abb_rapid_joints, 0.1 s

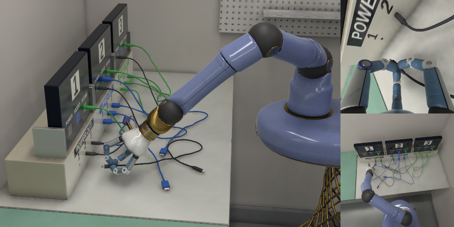R joints -58 60 -35 89 134 5 86, 666 326 843, 71 13 -70, -68 -13 -72, 6, tips 0 -8 128, 11 4 132, -12 6 132. Torso joints 524. Base. Camera 338 1647 1645, 10 -90 -42, -99 -12 1
MoveAbsJ [-57.9,60.4,-35.3,88.6,134.3,4.6,85.7], vmax, fine, tool0;
g_MoveTo 5.9;
Set_thumb [0.0,-7.6,127.8];
Set_index [11.0,3.7,131.6];
Set_middle [-12.3,5.9,131.8];
Set_torso [524.3];
Set_base [0.0,0.0,0.0];

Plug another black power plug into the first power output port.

MoveAbsJ [-53.4,64.0,-30.0,77.5,136.0,-7.4,87.7], vmax, fine, tool0;
g_MoveTo 0.0;
Set_thumb [0.0,-8.0,130.1];
Set_index [-8.8,0.6,114.7];
Set_middle [5.9,-1.9,115.8];
Set_base [-0.2,-0.1,0.0];
